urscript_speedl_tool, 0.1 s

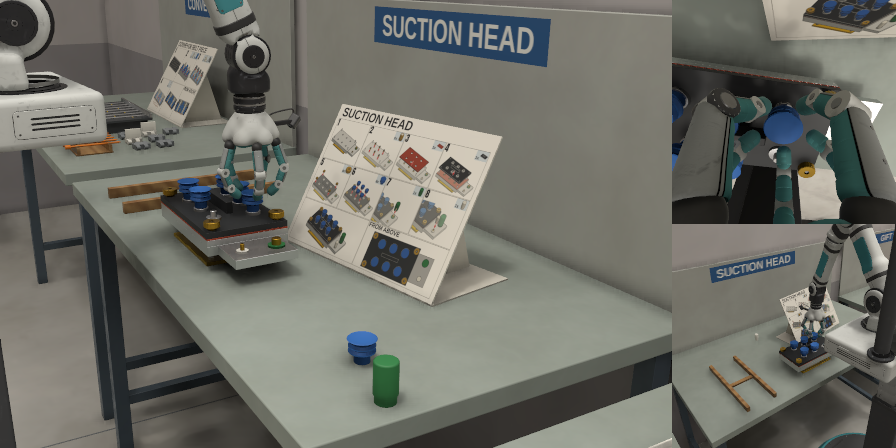R -159 395 1422, 0 100 2, -29 2 -96, 52, tips 0 -34 147, 32 -11 147, 20 27 147, -20 28 147, -34 -11 146. Base. Camera 526, 0 31 95, 100 0 0

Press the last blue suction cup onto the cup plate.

speedl(in_tool([0.048, 0.064, -0.105, 0.00, 0.00, 0.00]), a=5)
rq_move(165)
set_thumb([0.000, 0.000, 0.000])
set_index([0.000, 0.000, 0.000])
set_middle([0.000, 0.000, 0.000])
set_ring([0.000, 0.000, 0.000])
set_little([0.000, 0.000, 0.000])
set_base([0.000, 0.000, 0.00])
